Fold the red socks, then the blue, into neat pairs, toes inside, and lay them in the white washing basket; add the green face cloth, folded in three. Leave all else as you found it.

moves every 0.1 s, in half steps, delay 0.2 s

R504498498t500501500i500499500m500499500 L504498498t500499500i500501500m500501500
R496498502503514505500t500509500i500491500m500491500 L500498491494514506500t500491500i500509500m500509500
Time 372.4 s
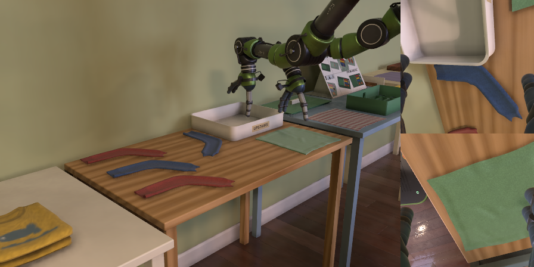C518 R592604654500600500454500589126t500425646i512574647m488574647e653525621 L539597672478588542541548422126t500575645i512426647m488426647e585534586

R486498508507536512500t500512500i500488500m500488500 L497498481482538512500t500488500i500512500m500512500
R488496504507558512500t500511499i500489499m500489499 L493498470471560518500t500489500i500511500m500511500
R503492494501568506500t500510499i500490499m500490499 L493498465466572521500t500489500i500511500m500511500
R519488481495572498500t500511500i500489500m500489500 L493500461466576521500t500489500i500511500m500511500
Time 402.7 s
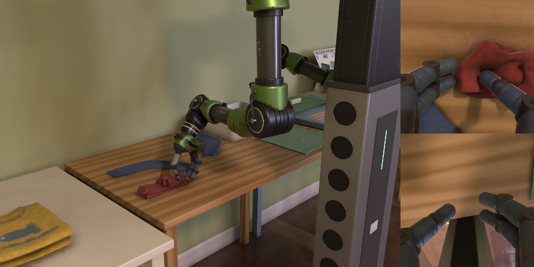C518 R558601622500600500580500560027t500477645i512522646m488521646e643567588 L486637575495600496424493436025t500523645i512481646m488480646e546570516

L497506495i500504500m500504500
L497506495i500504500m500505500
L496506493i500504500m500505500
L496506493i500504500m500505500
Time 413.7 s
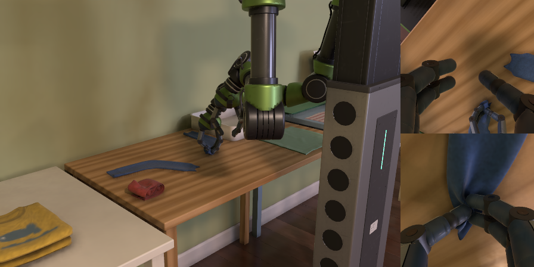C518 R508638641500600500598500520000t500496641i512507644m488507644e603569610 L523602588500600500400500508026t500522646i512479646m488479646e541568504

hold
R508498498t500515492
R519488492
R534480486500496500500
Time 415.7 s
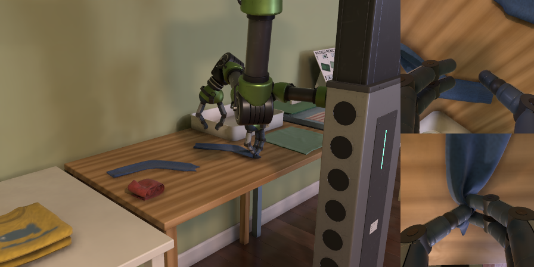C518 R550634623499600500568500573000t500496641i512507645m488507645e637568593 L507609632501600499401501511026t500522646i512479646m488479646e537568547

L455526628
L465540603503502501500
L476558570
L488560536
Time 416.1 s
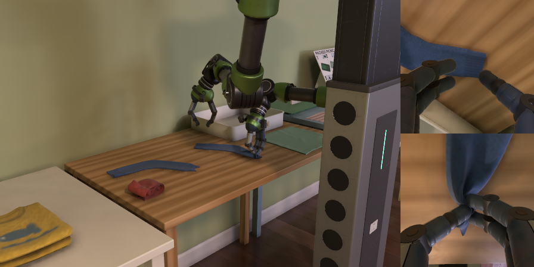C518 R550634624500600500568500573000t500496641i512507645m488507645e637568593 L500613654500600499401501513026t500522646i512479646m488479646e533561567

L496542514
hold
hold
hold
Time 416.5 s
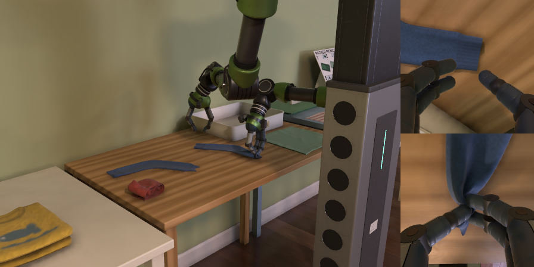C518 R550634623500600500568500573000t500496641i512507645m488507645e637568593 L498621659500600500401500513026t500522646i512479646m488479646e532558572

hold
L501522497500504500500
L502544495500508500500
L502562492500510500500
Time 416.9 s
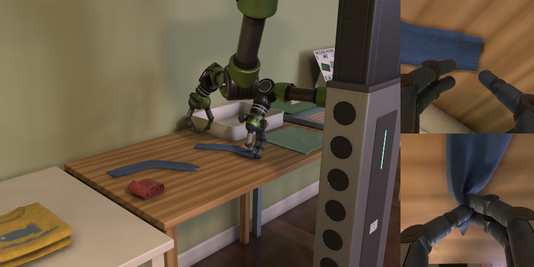C518 R550634623500600500568500573000t500496641i512507645m488507645e637568593 L498622659500600500401500513026t500522646i512479646m488479646e532558572

L502562492500508500500
L502556495500506500500
L502546495
L501538497
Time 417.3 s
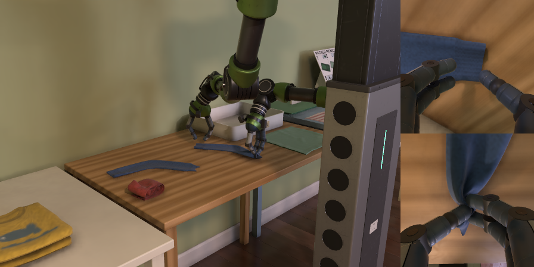C518 R550634623500600500568500573000t500496641i512507645m488507645e637568593 L498632658500600499402500518026t500522646i512479646m488479646e532558572

L501532497
L501522497
hold
hold
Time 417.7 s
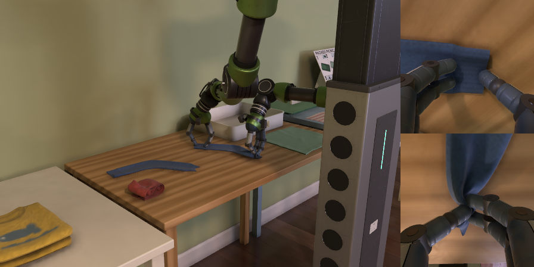C518 R550634623500600500568500573000t500496641i512507645m488507645e637568593 L498637658500600500402500519026t500522645i512479646m488479646e531557574

hold
hold
L503508496t500495500i500504500m500504500
L504508495
L507508496
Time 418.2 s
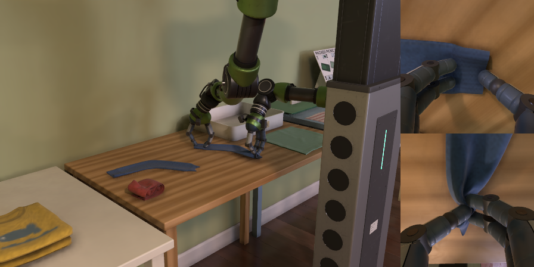C518 R550634623500600500568500573000t500496641i512507645m488507645e637568593 L498637658500600500402500519026t500522645i512479646m488479646e531557574

Lt500496500i500504500m500504500
L508506494t500496501i500504501
L508506494m500503501
L508508494t500496500i500504500m500504500
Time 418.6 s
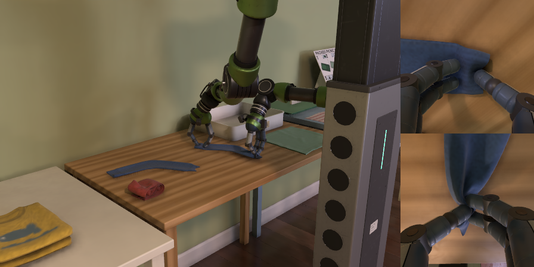C518 R550634623500600500568500573000t500496641i512507645m488507645e637568593 L499637658500600500402500519014t500515645i512484646m488484646e532557574

L508508494t500495500i500505500m500504500
L508508494t500495500i500505500m500504500
L508508494t500496500i500504500m500504500
L508508494t500496500i500505500m500504500
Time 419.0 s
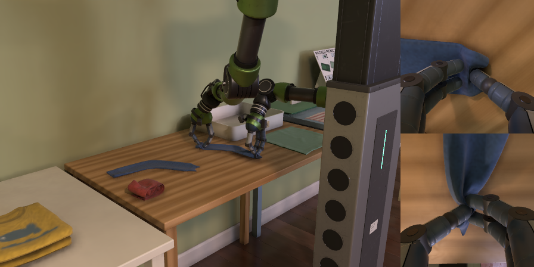C518 R550634623500600500568500573000t500496641i512507645m488507645e637568593 L500637658500600500402500519004t500510645i512489646m488488646e532557573

Lt500496500m500504500
Lt500496500i500504500m500504500
R500496500 L503502494t500501500i500505500m500504500
R500478500 L503480494m500505500
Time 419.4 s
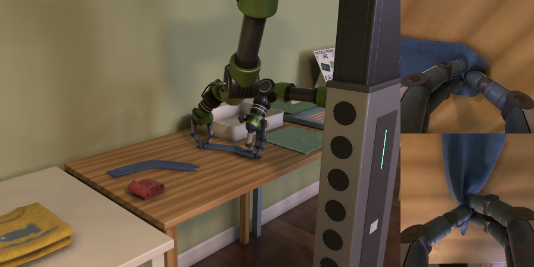C518 R550634623500600500568500573000t500496641i512507645m488507645e637568593 L500637658500600500402500519000t500507646i512492647m488492647e532558573

R500454500 L503452494i500506500m500505500
R501436497 L503424496i500506500m500506500
R501430497 L503410496t500495498i500504498m500504498
R503428496 L503408496t500484493i500511494m500511494
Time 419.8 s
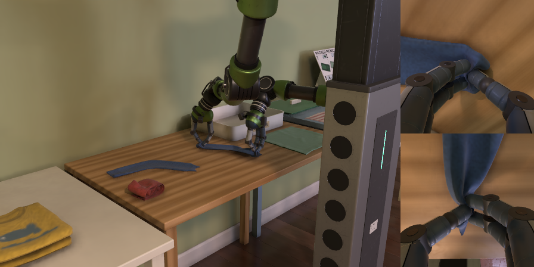C518 R550628624499600500568501573000t500496641i512507645m488507645e637568593 L501632658500600500402500519000t500510646i512496648m488495647e533559571

R501432497 L501414497t500476487i500518489m500517490
R502450499 L499438498500500500500t500474485i500520488m500519489
L499466498
Li500520489
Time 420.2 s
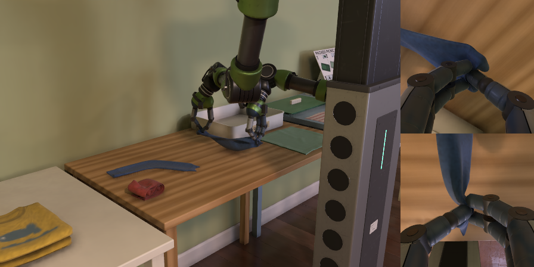C518 R550617623499600500568500573000t500496641i512507645m488507645e637568593 L501618657500600500402500519000t500508645i512497647m488497646e533560569

hold
hold
hold
hold
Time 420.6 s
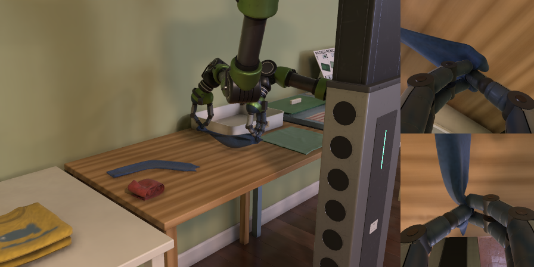C518 R551616624500600500568500573000t500496641i512507645m488507645e637568593 L501616657500600500402500519000t500508645i512497647m488497646e533560569

R498498496
hold
hold
hold
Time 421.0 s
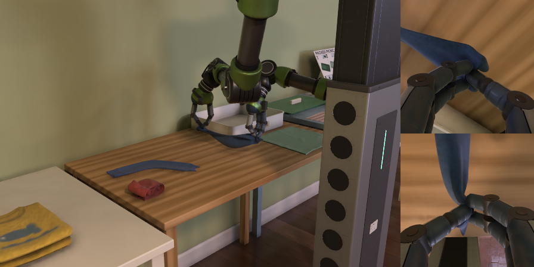C518 R550616623500600500568500573000t500496641i512507645m488507645e637568593 L501616657500600500402500519000t500508645i512497647m488497646e533560569

hold
hold
hold
R501500497
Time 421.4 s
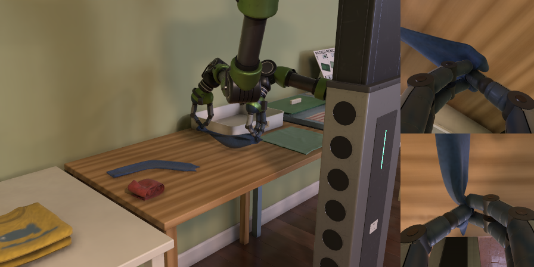C518 R550616623500600500568500573000t500496641i512507645m488507645e637568593 L501616657500600500402500519000t500508645i512497647m488497646e533560569

hold
R494498497500496500500 L489498492500498500500
R468496492500488500500 L454496470500488500500
R441494488500478500500 L419494446500476500500
R420492486502472499500 L391492429500468500500
R410494485500468500500 L380494421500464500500
R407494484500466500500 L380494419500464500500
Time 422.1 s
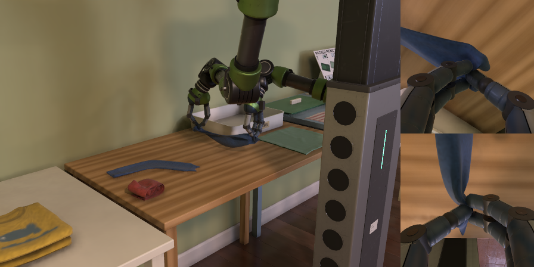C518 R545616622500600500563500578000t500496641i512507645m488507645e630570597 L493616653500600500401500511000t500508645i512497647m488497646e530561566

R406496485500466500500 L380496417500464500500
R407496487500466500500 L383496418501464502500
R405496488500466500500 L383496418499464503500
R400496488498466501500 L384498415499464503500
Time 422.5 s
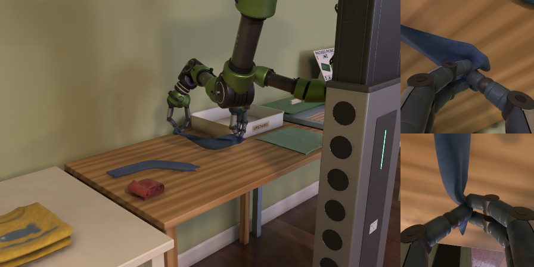C518 R532615621500600500549500587000t500496641i512507645m488507645e619571603 L476615642501600500400501494000t500507645i512497647m488497646e526562563

R398498487498466501500 L384498415498462501500
R395498486498466501500 L386500414500462500500
R393500487501464502500 L386500414500462500500
R393502487501464502500 L387502413498462501500
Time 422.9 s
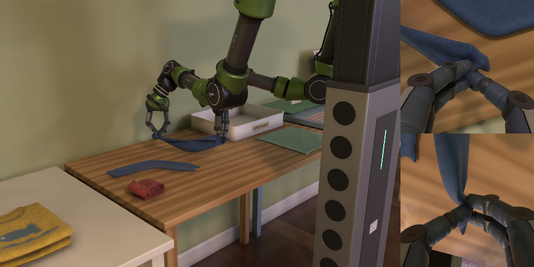C518 R516615619500600500531500595000t500496641i512507645m488507645e602569608 L457615628500600500404500474000t500507645i512497647m488497646e519562560

R393504487501464502500 L387506413498462501500
R397510482500466500500 L392510417499464503500
R409518479500470500500 L405518420499468503500
R434532470498478501500 L429532427499476503500
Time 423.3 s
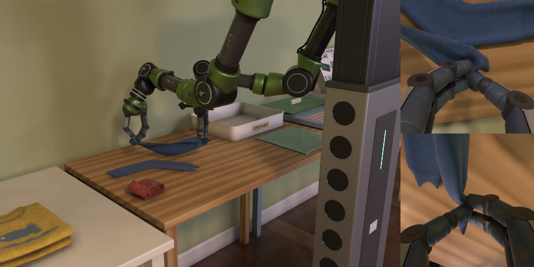C518 R496616617500600500509500600000t500497641i512507645m488507645e579560613 L435616613501600500413501451000t500507645i512497647m488497646e509559558

R461544462499486503500 L459546431498484501500
R488556457499492503500 L484556441
R503562455 L501560447
R510562459 L509560457501498502500
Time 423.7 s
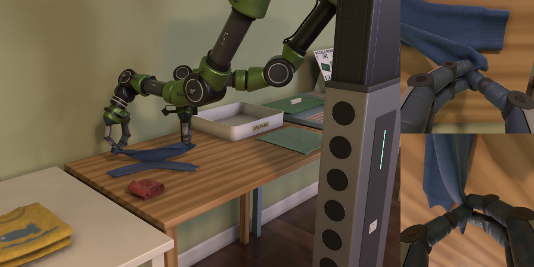C518 R484622612501600500497500600000t500497641i512507645m488507645e568554612 L424622601501600500420500440000t500507645i512497647m488497646e504558556

R510558463 L510558460
R507552467 L510552467
R508544473 L508544473
R506528481 L506528481
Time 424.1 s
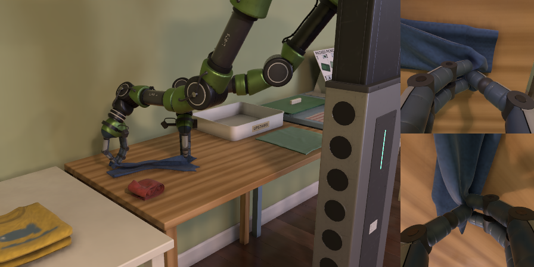C518 R485632605500600500496500600000t500497641i512507645m488507645e567554610 L424632594500600500421500439000t500507645i512497647m488497646e506560552

hold
hold
hold
hold
